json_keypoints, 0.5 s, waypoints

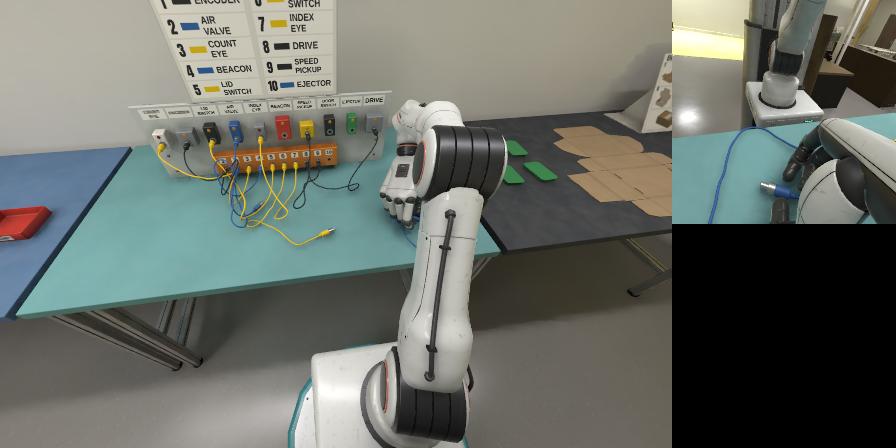R 484 -162 850, -23 -29 -93, -78 62 0, 12, tips 24 43 155, 25 91 157, 9 62 106, -14 57 93, -30 56 84. Base. Head -8 49. Camera 19 145 1407, 65 -9 -75, -14 -99 0
{"arm": {"points": [512.2, -127.0, 961.9, 496.7, -171.9, 850.5, 471.6, -151.9, 850.5], "thumb": [24.3, 43.0, 155.1], "index": [24.9, 90.8, 156.9], "middle": [9.1, 62.0, 105.7], "ring": [-13.6, 56.9, 93.4], "little": [-30.4, 55.5, 84.5]}, "base": [0.0, 0.0, 0.000], "head": [-0.135, 0.849]}

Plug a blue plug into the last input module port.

{"arm": {"points": [512.3, -127.1, 960.1, 496.8, -171.9, 848.7, 471.8, -151.9, 848.8], "thumb": [24.2, 43.1, 155.0], "index": [24.8, 90.3, 156.2], "middle": [9.1, 62.0, 105.9], "ring": [-13.6, 56.9, 93.5], "little": [-29.9, 54.8, 84.6]}, "base": [0.2, 0.0, 0.000], "head": [-0.133, 0.849]}
